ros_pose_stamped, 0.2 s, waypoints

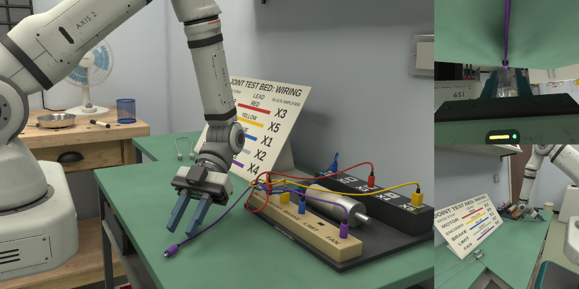R 351 -102 40, -65 -47 -60, 58 -81 0, 31. Base. Camera 124 -710 372, 43 87 -26, 90 -44 1
pose: {position: {x: 0.3507, y: -0.1019, z: 0.0403}, orientation: {x: 0.851, y: 0.274, z: -0.425, w: 0.139}}
gripper: {position: 0.0307}
base: {forward: 0.0000, left: 0.0000, turn_left: 0.000}

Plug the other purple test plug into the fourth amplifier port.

pose: {position: {x: 0.3324, y: -0.1147, z: 0.0282}, orientation: {x: 0.851, y: 0.277, z: -0.424, w: 0.141}}
base: {forward: 0.0001, left: 0.0000, turn_left: 0.000}
